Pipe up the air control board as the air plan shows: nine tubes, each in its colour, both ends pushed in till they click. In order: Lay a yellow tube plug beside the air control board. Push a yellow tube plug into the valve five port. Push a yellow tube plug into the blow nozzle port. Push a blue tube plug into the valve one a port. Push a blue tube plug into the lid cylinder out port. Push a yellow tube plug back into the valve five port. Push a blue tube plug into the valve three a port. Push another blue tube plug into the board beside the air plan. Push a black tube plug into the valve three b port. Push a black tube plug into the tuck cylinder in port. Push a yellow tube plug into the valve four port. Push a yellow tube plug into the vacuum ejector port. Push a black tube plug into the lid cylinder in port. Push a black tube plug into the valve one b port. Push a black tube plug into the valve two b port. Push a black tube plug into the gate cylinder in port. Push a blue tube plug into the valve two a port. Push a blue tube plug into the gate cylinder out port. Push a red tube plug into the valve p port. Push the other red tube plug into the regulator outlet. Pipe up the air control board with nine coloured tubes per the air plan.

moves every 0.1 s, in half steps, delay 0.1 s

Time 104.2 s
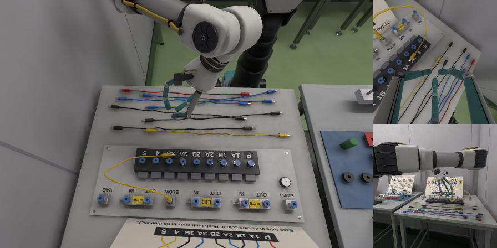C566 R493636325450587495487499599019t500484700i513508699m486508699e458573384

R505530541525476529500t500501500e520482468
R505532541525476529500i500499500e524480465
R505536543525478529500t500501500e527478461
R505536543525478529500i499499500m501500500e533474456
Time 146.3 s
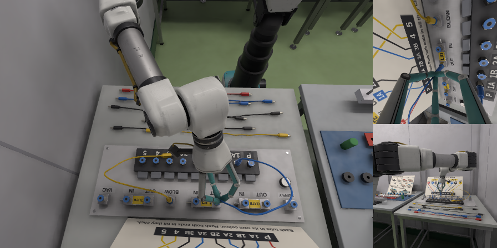C566 R522643262520587454567522571000t500496699i503503698m496504700e465573373

R502504502
hold
R502506502
R502506502
R502508502
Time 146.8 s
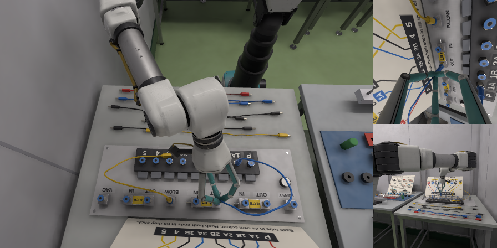C566 R522644262520586454567522571000t500496699i503503698m496504700e465574373

R502508502
R502510504
R504510504i469481482
R504512504
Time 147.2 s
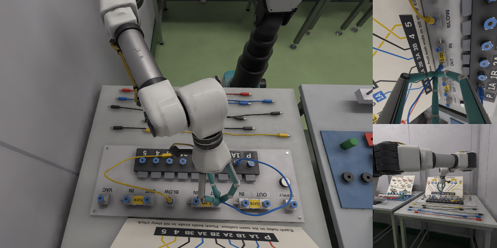C566 R522644262520586454567522570000t500496699i503503698m496504700e465574373

R502512502
R502514502
R500514502
R500516504
